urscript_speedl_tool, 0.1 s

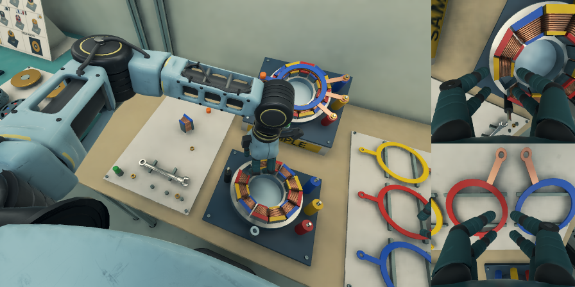R 490 481 92, 0 100 0, -38 0 -93, 21, tips 19 -19 131, 19 19 131, -19 18 131, -19 -19 131. L 109 486 263, 1 100 1, 14 1 -99, 41, tips 18 28 131, 19 -29 131, -19 -28 131, -19 23 131. Base. Camera 1447, 0 83 55, 100 0 0

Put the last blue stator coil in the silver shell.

speedl(in_tool([0.000, 0.000, 0.000, 0.00, 0.00, 0.00]), a=5) # right
rq_move(206) # right
set_thumb([0.000, 0.000, 0.000]) # right
set_index([0.000, 0.000, 0.000]) # right
set_middle([0.000, 0.000, 0.000]) # right
set_ring([0.000, 0.000, 0.000]) # right
speedl(in_tool([0.000, 0.000, 0.000, 0.00, 0.00, 0.00]), a=5) # left
rq_move(163) # left
set_thumb([0.000, 0.000, 0.000]) # left
set_index([0.000, 0.000, 0.000]) # left
set_middle([0.000, 0.000, 0.000]) # left
set_ring([0.000, 0.017, -0.002]) # left
set_base([0.000, 0.000, 0.00])
